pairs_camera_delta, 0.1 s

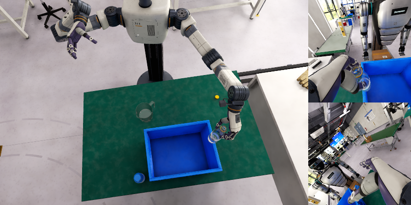R -332 -258 868, 59 80 -11, -81 57 -15, 96, tips 15 -12 123, 21 106 124, 4 106 125, -13 107 122, -28 104 102. L 336 150 928, -37 53 76, -40 -83 38, 36, tips 14 -19 125, 21 -68 125, 4 -73 125, -13 -66 122, -28 -66 109. Camera 1350, -6 -39 -92

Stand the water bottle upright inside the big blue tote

R: position x=-53 y=-31 z=+16 rotation rx=+0.3 ry=+2.4 rz=+5.9 | L: position x=-98 y=+36 z=-10 rotation rx=+0.2 ry=+2.5 rz=+5.9 grip=-15 thumb thumb_x=+1 thumb_y=-30 thumb_z=-8 index index_x=-1 index_y=+17 index_z=-6 middle middle_x=+0 middle_y=+9 middle_z=-3 ring ring_x=+0 ring_y=+4 ring_z=-1 little little_x=+0 little_y=+0 little_z=+0
